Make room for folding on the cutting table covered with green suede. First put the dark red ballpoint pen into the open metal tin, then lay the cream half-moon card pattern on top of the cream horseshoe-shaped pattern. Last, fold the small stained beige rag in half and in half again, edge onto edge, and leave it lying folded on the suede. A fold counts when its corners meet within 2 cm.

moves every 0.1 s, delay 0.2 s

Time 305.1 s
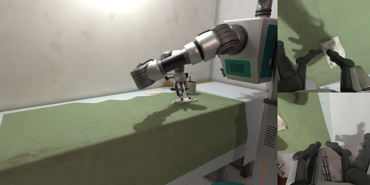C515 R648554583498600506588499547010t500484644i523602629m500512645r477602629e720483626 L564579545507600507485494599010t500516644i523398630m500488645r477399630e506540480

R467513479503502502500 L508501495501518506500
R467513480504502502500 L507501494501518505500r500497498
R466513480503501503500 L507500494501517505500r500496497
R466514480503501503500 L508500494501517505500r500498498
R467515481503502502500 L508501495501517505500
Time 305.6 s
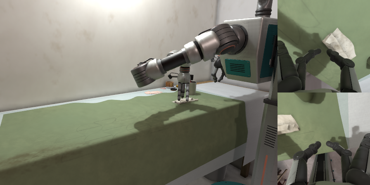C515 R628562570495599513590499543013t500484645i523603629m500514646r477603629e680484627 L569579542498600509523491597014t500517645i523398630m500485646r477398630e507538485

R468516482503502502500e453508485 L507501495502518505500e498490508
R468518483503501502500 L505502496502518506500r500498498e496485510
R468520483503501502500 L504504498501517506500e497490509
R470520484503502502500 L503506500501517505500
R472520486503502502500 L502508500501517505500
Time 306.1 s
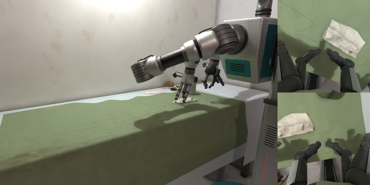C515 R612570561493598519591499541013t500484645i523603629m500514646r477603629e658489620 L572580540491599514552493585014t500517645i523398630m500485646r477399631e506535489

R475519488503501502500 L502508501501517505500
R482518492502500502500 L502508501501518505500
R489518496 L501508501501517505500
R493518499500500501500 L501507502501513504500e502507497
R495516502 L500507503501509503500e503511494
